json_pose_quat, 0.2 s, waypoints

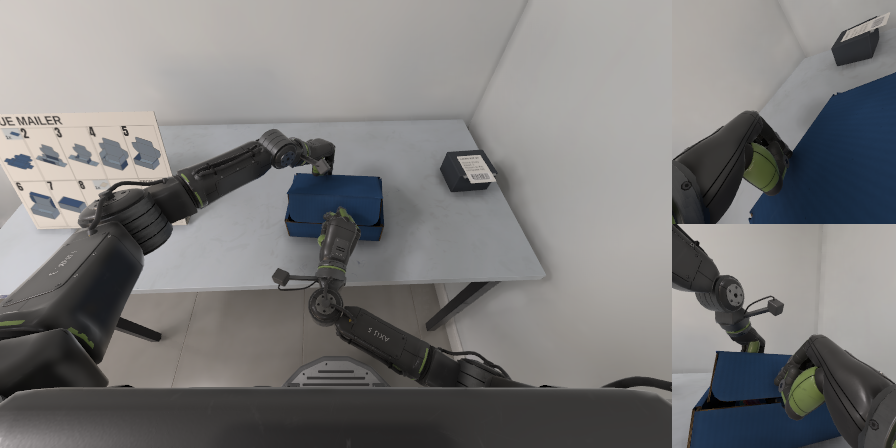R 469 18 918, 89 17 -43, 46 -47 75, 0, tips 21 44 80, 19 39 120, 6 43 74, -10 40 66, -22 39 60. L 644 21 892, 15 -18 -97, -81 54 -23, 0, tips 21 -44 80, 18 -46 124, 6 -43 75, -10 -40 66, -23 -38 60. Base. Head 0 55. Camera 93 1 1419, 57 0 -82, 0 -100 0
{"right": {"position": [0.469, 0.018, 0.918], "rotation": [0.208, 0.702, 0.471, 0.492], "gripper": 0.000, "thumb": [0.021, 0.044, 0.080], "index": [0.019, 0.039, 0.120], "middle": [0.006, 0.043, 0.074], "ring": [-0.010, 0.040, 0.066], "little": [-0.022, 0.039, 0.060]}, "left": {"position": [0.644, 0.021, 0.892], "rotation": [0.022, -0.463, 0.878, -0.117], "gripper": 0.000, "thumb": [0.021, -0.044, 0.080], "index": [0.018, -0.046, 0.124], "middle": [0.006, -0.043, 0.075], "ring": [-0.010, -0.040, 0.066], "little": [-0.023, -0.038, 0.060]}, "base": [0.000, 0.000, 0.000], "head": [0.000, 0.961]}

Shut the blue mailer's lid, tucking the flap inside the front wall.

{"right": {"position": [0.481, 0.018, 0.909], "rotation": [0.202, 0.703, 0.442, 0.519], "index": [0.018, 0.042, 0.122], "middle": [0.006, 0.043, 0.075], "little": [-0.023, 0.038, 0.061]}, "left": {"position": [0.643, 0.021, 0.886], "rotation": [0.021, -0.464, 0.878, -0.117], "thumb": [0.021, -0.044, 0.081], "index": [0.016, -0.049, 0.125], "little": [-0.022, -0.039, 0.061]}}
